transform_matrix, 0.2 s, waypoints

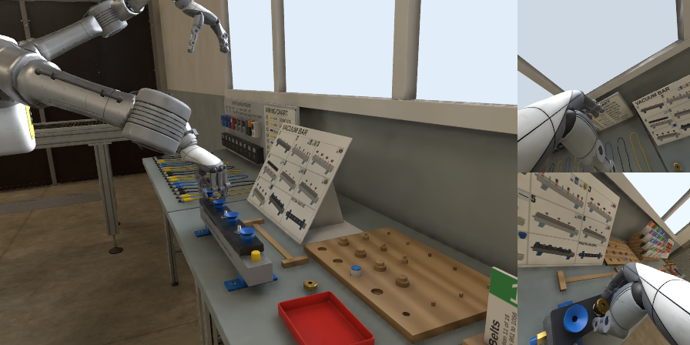R 519 -308 97, 1 0 -100, 48 -88 0, 22, tips 14 24 135, 17 77 135, 7 47 80, -11 43 71. L 674 -29 506, 0 0 -100, -100 0 0, 104, tips 9 10 133, 25 -112 135, 6 -113 135, -11 -113 131. Camera 86 -1242 415, 51 82 -24, 84 -54 -5
right matrix: 0.876 0.483 0.005 0.519 0.483 -0.876 0.003 -0.308 0.006 0.000 -1.000 0.097; gripper: 0.022; thumb: 0.014 0.024 0.135; index: 0.017 0.077 0.135; middle: 0.007 0.047 0.080; ring: -0.011 0.043 0.071
left matrix: 0.000 -1.000 -0.002 0.674 -1.000 0.000 0.002 -0.029 -0.002 0.002 -1.000 0.506; gripper: 0.104; thumb: 0.009 0.010 0.133; index: 0.025 -0.112 0.135; middle: 0.006 -0.113 0.135; ring: -0.011 -0.113 0.131

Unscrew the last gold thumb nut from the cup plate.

right matrix: 0.880 0.475 -0.006 0.520 0.475 -0.880 -0.006 -0.307 -0.008 0.002 -1.000 0.097; gripper: 0.021; index: 0.016 0.077 0.135; ring: -0.011 0.044 0.071
